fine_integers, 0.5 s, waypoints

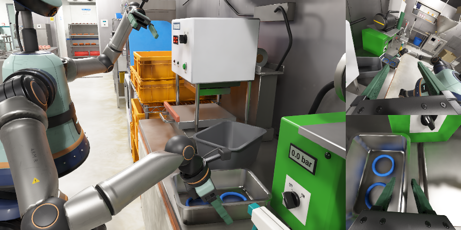R 515 -348 855, 54 5 -84, -7 -99 -10, 44. L 399 164 1295, 7 -93 -35, -87 -23 43, 80. Camera 246 -894 1308, 22 92 -31, 97 -24 0
51454,-34797,85488,-29359,1440,-8520,4431,39941,16374,129529,17563,-9777,7693,8000

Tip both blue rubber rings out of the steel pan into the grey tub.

51447,-34783,85507,-29358,1448,-8536,0,39938,16367,129526,17560,-9777,7691,8000
